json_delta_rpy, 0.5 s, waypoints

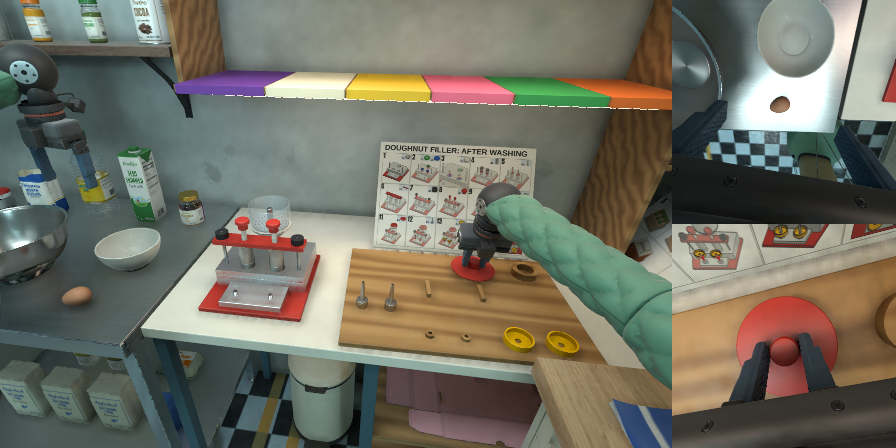R 1000 -385 40, 34 6 -94, 19 -98 0, 31. L 674 458 270, 0 0 -100, 0 -100 0, 110. Base. Camera 202 -290 551, 83 28 -49, 32 -95 1

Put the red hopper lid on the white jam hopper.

{"right": {"position": {"x": -1.0, "y": 3.7, "z": 17.9}, "rotation": {"roll": 0.0, "pitch": 0.1, "yaw": 0.0}, "grip": 0.15}, "left": {"position": {"x": 0.4, "y": -0.2, "z": -0.2}}}
